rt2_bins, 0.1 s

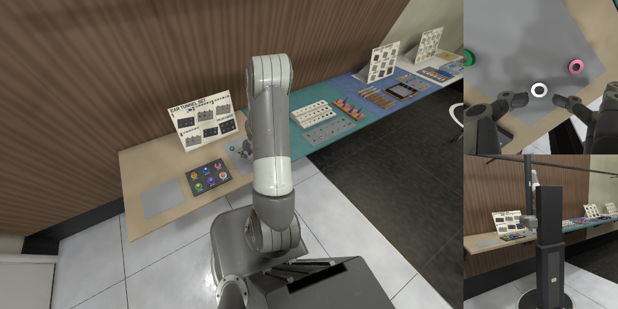R 505 -133 41, -3 -3 -100, -57 -82 4, 40, tips 0 -33 158, 30 122 159, 0 31 160, -30 125 157. Base. Camera 10 136 871, 55 -16 -82, -28 -96 0

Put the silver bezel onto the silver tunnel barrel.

0 128 128 127 128 128 128 188 128 128 128 128 128 128 128 128 128 128 128 128 128 128 128
